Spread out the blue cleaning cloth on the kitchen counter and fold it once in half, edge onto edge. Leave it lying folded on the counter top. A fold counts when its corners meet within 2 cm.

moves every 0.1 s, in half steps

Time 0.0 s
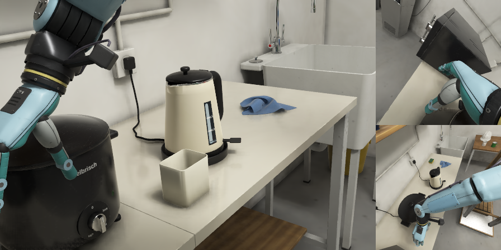C521 R444563366500600500437500422096t515488623i521606624m504606625r487607622l472604602e534457370

R502496500
R526494515500506500500t500503501i500497501m500496500r500496500l500497501
R561490541500514500500t500507501i500493501m500493500r500493500l500495503
R595484565500522500500t500510501i500490501m500490500r500490500l500493504
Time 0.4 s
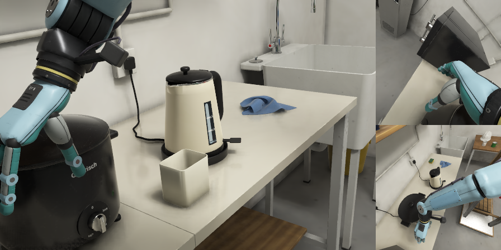C521 R448562370500600500434500425093t515493624i521600626m504601625r488601622l472601604e536454371

R611482578500526500500t500511500i500490500m500489500r500490500l500494503
R619482582500526500500t500511500i500490500m500489500r500489500l501494503
R619484584500526500500t500511500i500490500m500489500r500489500l501493503e570432533
R617484585500526500500t500511500i500489500m500489500r500489500l500492503
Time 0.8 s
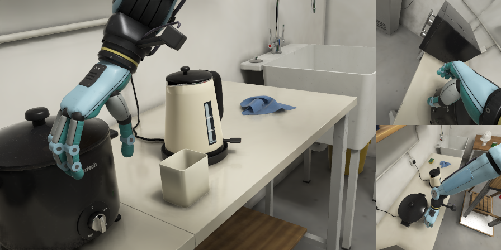C521 R467560383500600500423500436066t515506624i521587626m504587625r488588622l473593608e547442378

R615486587500528500500t500511500i500489500m500489500r500489500l500491502
R612486592500530500500t500511500i500489500m500489500r500489500l500490501
R611488594500532500500t500510500i500489500m500489500r500489500l500490500
R607490597502534500500t500509500i500489500m500489500r500489500l500490499
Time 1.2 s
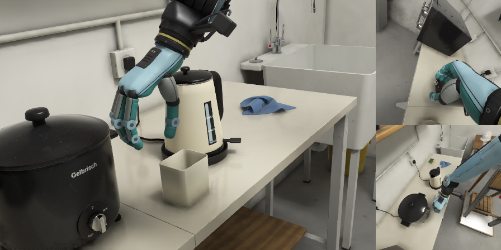C521 R484558398499600500414499450039t515519624i521573626m504574625r488574622l472579610e557434383

R606492599502536498500t500509500i500489500m500489500r500489500l500490499
R602494602500536498500t500509500i500489500m500489500r500489500l500490500
R601496604500538498500t500510500i500491500m500489500r500489500l500490500
R597496609500538500500t500511500i500494500m500495500r500494500l500489500
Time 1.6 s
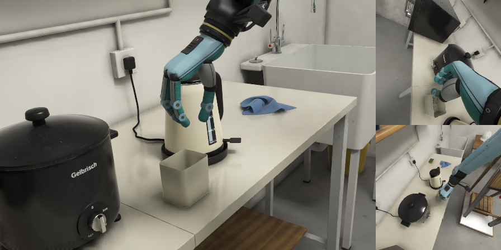C521 R500557415500600500405500469015t515530625i521561626m504560626r488560622l472567609e566429389

R595498609500538500500t500500499i500498500m500499500r500496500l500495500
R593498610500538500500t501510497i500492498m500496499l500495500
R593498610500538500500t500501500i500498500m500498500l500499500
R593498610500538500500t500502501i500499500m500498500l500498500
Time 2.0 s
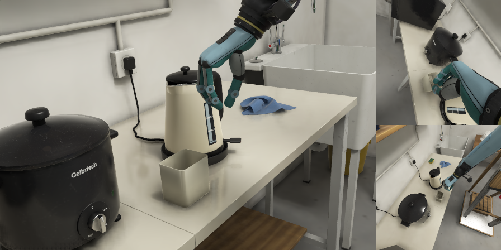C521 R515557433499600500401499490005t516536623i521556625m504557625r488558622l472561609e572427394

R593498610500538500500t500497501i500501500
R593498610500538500500t501510497i500495498m500497499
R594498612502538500500t500501500i500501500m500499500
R592498612502538500500m500501500
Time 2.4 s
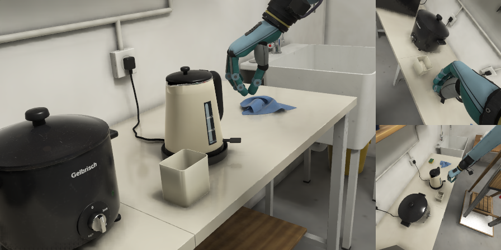C521 R530557451499600500401499511001t516539623i521555625m504556625r488558622l472560609e576427400

R590498612500538500500m500502500
R586498615500540500500m500501500
R581498618500540500500
R573500622500540500500
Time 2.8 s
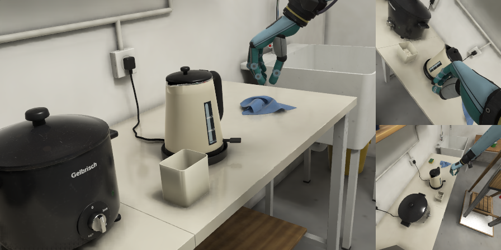C521 R543557470499600500405499533006t515536624i521557625m504557625r488558622l472560609e578429407

R568500627500540498500
R561500629502538500500
R555500632505534503500
R547500633507528505500
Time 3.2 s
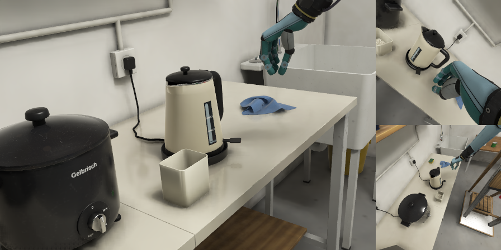C521 R552557491499600500414499551006t515536624i521557625m504557625r488558622l472560609e577434416

R542500636507526507500e480552561
R534500638507526507500e476558562
R526502638507526507500e473564560
R520502639507524507500e467574560
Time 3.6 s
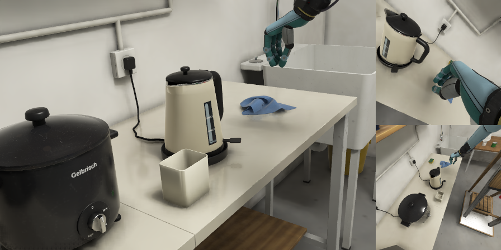C521 R557558514496600504423494563006t515536624i521557625m504557625r488558622l472560609e574443426

R516502640507524507500e471576561
R510502641507524507500e482576563
R508500641507524507500e490578563
R510500641507526507500e484588560
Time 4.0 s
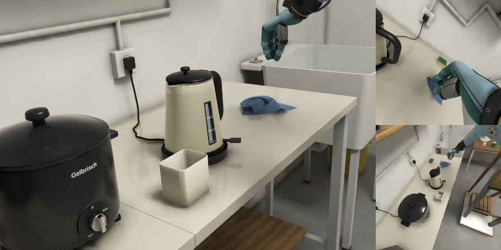C521 R559558537493599508432489572006t515536624i521557625m504557625r488558622l472560609e571455436

R508502639507526507500e488594562
R508502639507524507500e498594564
R508502639507524507500e513594567
R506500613507520507500
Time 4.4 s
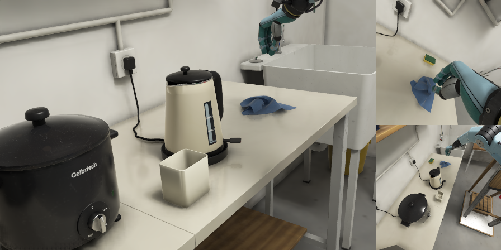C521 R560559560491599512443485581006t515536624i521558625m504557625r488558622l472560609e570470447

R504500571
hold
hold
R500498500
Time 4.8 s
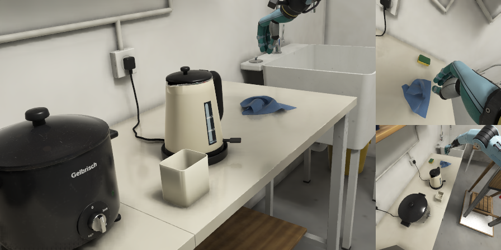C521 R560559566490598514446483582006t515536624i521558625m504557625r488558622l472560609e572476451

hold
hold
hold
R502496498
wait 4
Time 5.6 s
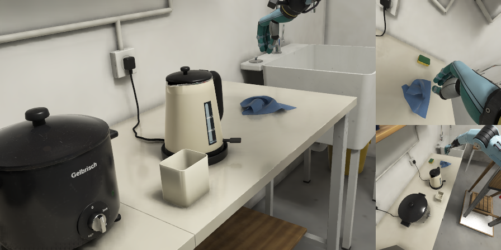C521 R560559566490598515446482582006t515536624i521558625m504557625r488558622l472560609e572476451

R502506498e508502500
R502518498e519508502
R502534498e525522503
R502548498e527534503
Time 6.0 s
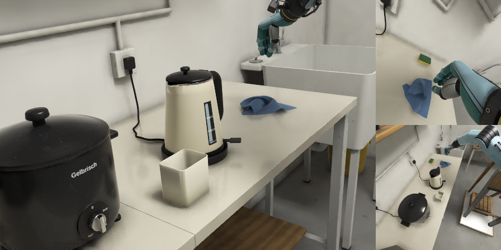C521 R560563566490598515446483583006t515536624i521558625m504557625r488558622l472560609e574477451

R502562498e525546505
R502562498e521550504
R502556500e517552503
R502552500e510554500
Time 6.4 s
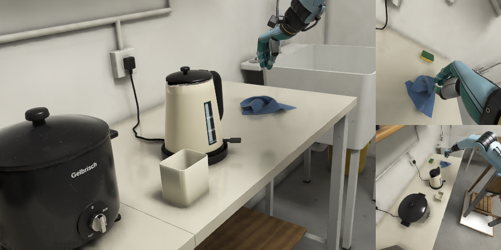C521 R560573566490598514446483582006t515536624i521558625m504557625r488558622l472560609e578485452

R502552500e504558499
R502554498e497562496
R502554498e493564495
R502552500e493564495
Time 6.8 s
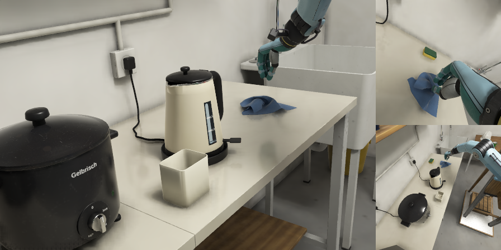C521 R560582566490598514446483582006t515536624i521558625m504557625r488558622l472560609e578494451

R502550500e493564495
R502552500e493566497
R502554500e493566495
R502552500e493566497
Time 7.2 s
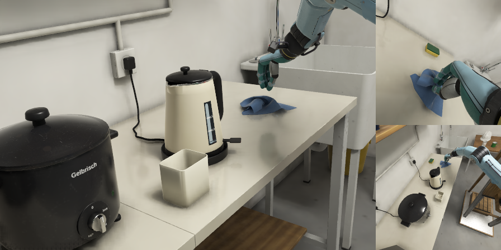C521 R560591566490598514446483582006t515536624i521558625m504557625r488558622l472560609e577505451

R502546500e493562495
R502534502e493554495
Re495536497
hold
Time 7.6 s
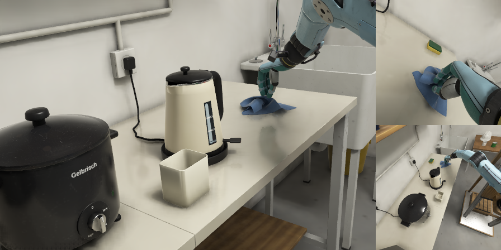C521 R560596566490598515446483582006t515536624i521558625m504557625r488558622l472560609e576514450

hold
hold
hold
R502520498e490516502
R502540498e480532504
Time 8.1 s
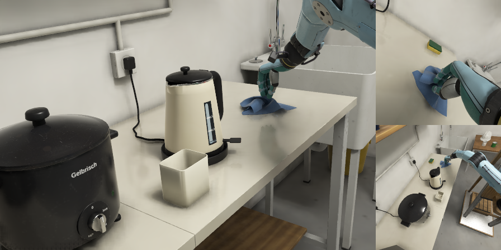C521 R560597566490598515446482582006t515536624i521558625m504557625r488558622l472560609e575514450

R500556498e473548506
R500558498e471552506
R500552498e474548503
R500542498e480540504
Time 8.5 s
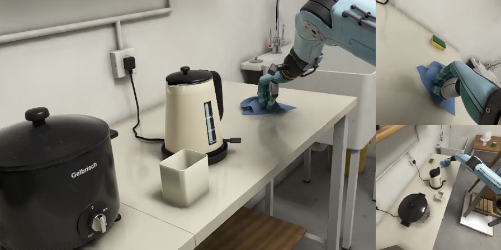C521 R560607566490598514446483582006t515536624i521558625m504557625r488558622l472560609e571522451

R500532500e484534501
R500524500e486528501
R502514500
hold
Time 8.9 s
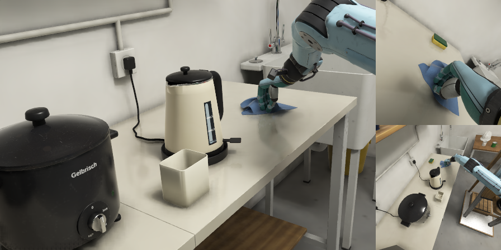C521 R559609566490598515446482582003t515539623i521558625m504557625r488558622l472560609e569526451

hold
Rt499495502
hold
Rt499494502
R501510496t499488502i500504500m500504500r500504500l500504500
R501506494498500498500t499483502i500507500m500508500r500508500l500507500
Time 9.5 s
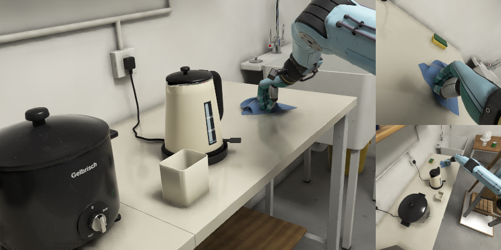C521 R559609566490598515446482582005t515539623i521559625m504559625r488560622l472562609e569526451

R502502489t499477501i500510500m500511500r500509500l500509500
R502502487t500471501i500511500m500511500r500510500l500510500
R503504485498500498500t501469499i500512500m500511500r500510500l500512500
R503506485t501470498i500512500m500511500r500511500l500512500
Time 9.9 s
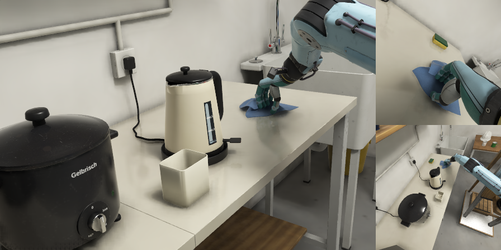C521 R559608564491599513446484583041t515517623i521573625m504573625r487572622l472576609e568525450

R503508485498500498500t501471497i500511500m500511500r500512500l501509500
R503508485498500498500t501473497i500511500m500511500r500512500l501508500
R503508485498500498500t502478497i500511500m500511500r500515500l500511499
R503508485t503483497i500511500m500511500r500512500l500511498
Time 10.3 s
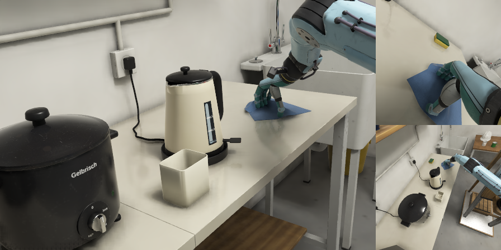C521 R559608562493599511446486583084t515488620i521587625m504587625r487588622l472589609e567524449

R504506487498500500500t502488498i500511500m500512500r500511500l500510497
R502504487t502490498i500510500m500513500r500510500l500509496
R502504487498500500500t502495500i500511500m500514500r500510500l500509496
R501502485i500509499m500511500r500509500l500508496
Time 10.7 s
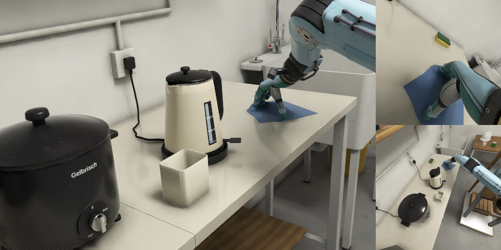C521 R559609560493599510446488583096t516477619i521602625m504603625r487602622l472601604e566523448

R501500485500500498500t501504502i500506499m500506500r500507499
R501500485500500498500t501507503
R502500487498500498500t500509503i500503499
R502500487t501509503
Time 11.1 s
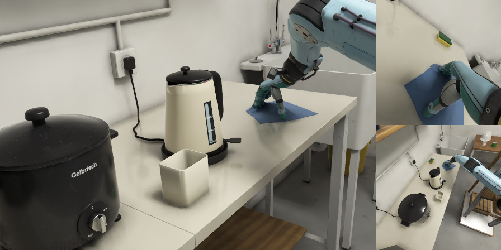C521 R560609558494599509446489583096t516483621i521605624m504606625r487607621l472604602e565522447

R502500487498500498500t502508503
R502500487t501507502
R502502487
R500502488498500500500t502505501
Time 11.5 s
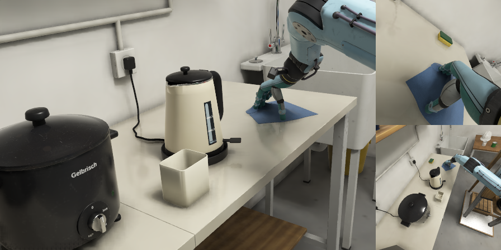C521 R560609556495600508445491583096t515489623i521606624m504606625r487607621l472604602e564521446

R499502486t503504501
R499502486498500498500t504503501
R501502485
R501504485498502498500t502502501
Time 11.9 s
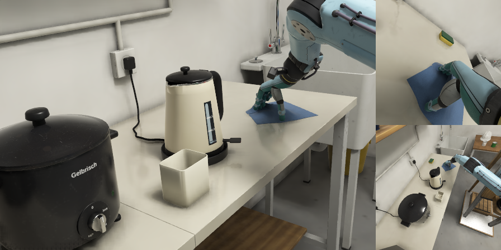C521 R560609554496600506445493583096t517492624i521606624m504606625r487607621l472604602e563520446

R502504487
R500504488498500500500
R502504487498500500500
R501504485498500498500t502500500
